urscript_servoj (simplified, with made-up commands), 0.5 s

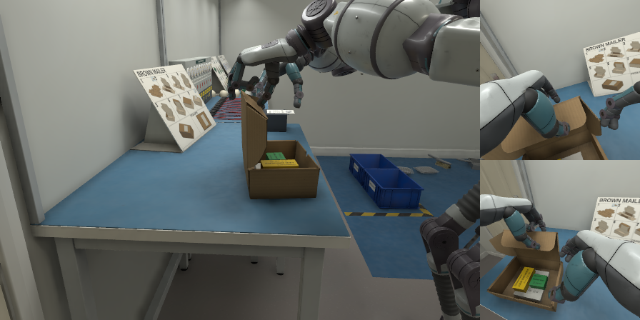R joints 87 42 -68 118 46 -58 83, 696 38 184, -3 57 -82, 100 6 1, 82, tips 21 8 153, 29 113 154, 6 109 155. L joints 88 51 -64 116 33 -68 77, 784 144 213, 27 -25 -93, -96 -15 -24, 35, tips 21 -20 153, 21 -97 155, 8 -54 93. Torso joints 449. Base. Camera 740 998 332, 7 -94 -32, -100 -7 0
right: servoj([1.5172, 0.7363, -1.1802, 2.0561, 0.8017, -1.0191, 1.4466])
right: rq_move(79)
right: set_thumb([0.021, 0.008, 0.153])
right: set_index([0.029, 0.113, 0.154])
right: set_middle([0.006, 0.109, 0.155])
left: servoj([1.5434, 0.8939, -1.1202, 2.0332, 0.5775, -1.1848, 1.3501])
left: rq_move(180)
left: set_thumb([0.021, -0.020, 0.153])
left: set_index([0.021, -0.097, 0.155])
left: set_middle([0.008, -0.054, 0.093])
set_torso([0.449])
set_base([0.000, 0.000, 0.0000])

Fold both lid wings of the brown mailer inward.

right: servoj([1.5150, 0.7047, -1.1837, 2.0629, 0.7806, -1.0459, 1.4676])
right: rq_move(56)
right: set_thumb([0.021, 0.003, 0.153])
right: set_index([0.030, 0.117, 0.154])
right: set_middle([0.006, 0.113, 0.155])
left: servoj([1.5412, 0.8941, -1.1205, 2.0324, 0.5725, -1.1812, 1.3520])
left: rq_move(182)
left: set_thumb([0.021, -0.022, 0.153])
left: set_middle([0.008, -0.055, 0.093])
set_base([0.000, 0.000, 0.0003])
